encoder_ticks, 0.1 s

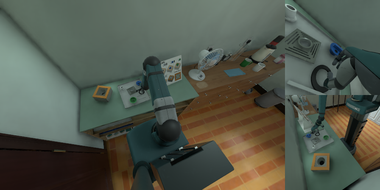R joints 10 68 100 -26 0, 613 -79 821, 2 0 -100, 99 -17 2, 15, tips 17 24 106, 18 66 107, 6 44 74. Torso joints 790. Base. Camera 5 148 1728, 50 -19 -85, -36 -93 0
2159,2823,3181,1755,2047,15,17,24,106,18,66,107,6,44,74,790,0,0,2048

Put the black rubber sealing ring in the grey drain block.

2158,2838,3165,1766,2048,7,18,33,103,20,57,103,6,44,72,790,0,0,2048
